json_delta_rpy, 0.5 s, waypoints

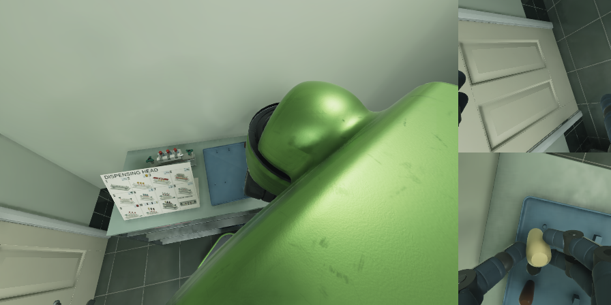R 332 -765 115, 5 -22 -97, -92 36 -13, 16, tips 0 -15 145, 12 16 146, -12 18 146. L 427 421 110, 68 18 -71, -68 -18 -71, 126, tips 0 75 145, 12 -74 147, -12 -74 147. Base. Head -52 55. Camera 76 -59 919, 35 -45 -82, -79 -61 0

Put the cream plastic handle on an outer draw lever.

{"right": {"position": {"x": 46.5, "y": 67.5, "z": 57.2}, "rotation": {"roll": -6.2, "pitch": -2.6, "yaw": 5.9}, "grip": 0.00, "thumb": {"thumb_x": 0.0, "thumb_y": 4.8, "thumb_z": -1.1}, "index": {"index_x": 0.0, "index_y": -3.5, "index_z": -1.0}, "middle": {"middle_x": 0.0, "middle_y": -6.0, "middle_z": -0.9}}, "left": {"position": {"x": 0.0, "y": -0.2, "z": 0.0}, "rotation": {"roll": -0.1, "pitch": 0.0, "yaw": 0.0}}, "head": {"pan": 0.1, "tilt": 0.0}}
